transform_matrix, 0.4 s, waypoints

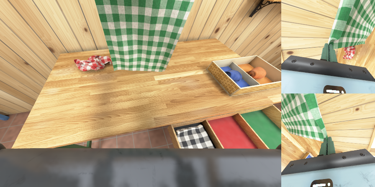R 607 -164 1298, 86 0 -50, 50 0 86, 2. L 610 131 1296, 86 -1 -50, -50 0 -86, 2. Base. Head 0 55. Camera 204 0 1248, 57 0 -82, 0 -100 0
right matrix: 0.002 0.504 0.863 0.607 1.000 0.001 -0.002 -0.164 -0.002 0.863 -0.504 1.298; gripper: 0.002
left matrix: -0.004 -0.504 0.864 0.610 -1.000 -0.001 -0.005 0.131 0.004 -0.864 -0.504 1.296; gripper: 0.002
base: 0.000 0.000 0.000
head: 0.001 0.960

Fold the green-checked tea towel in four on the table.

right matrix: -0.002 0.505 0.863 0.606 1.000 -0.003 0.004 -0.164 0.005 0.863 -0.505 1.299; gripper: 0.000
left matrix: -0.007 -0.501 0.865 0.610 -1.000 -0.001 -0.008 0.130 0.005 -0.865 -0.501 1.296; gripper: 0.000
base: -0.102 -0.008 0.057
head: -0.003 0.959
